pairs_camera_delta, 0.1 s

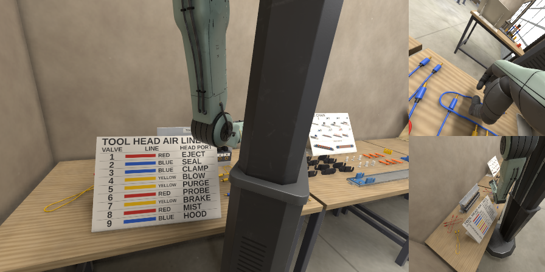R 270 218 763, -6 94 33, 25 33 -91, 8, tips 22 37 129, 23 77 131, 8 52 89, -13 49 79. Base. Camera 491, 6 -94 -32

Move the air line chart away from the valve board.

rotation rx=+0.1 ry=-0.1 rz=-0.1 thumb thumb_x=+0 thumb_y=+0 thumb_z=+0 index index_x=+0 index_y=+0 index_z=+0 middle middle_x=+0 middle_y=+0 middle_z=+0 ring ring_x=+0 ring_y=+0 ring_z=+0 | base forward=-4 left=+0 turn_left=+0.0
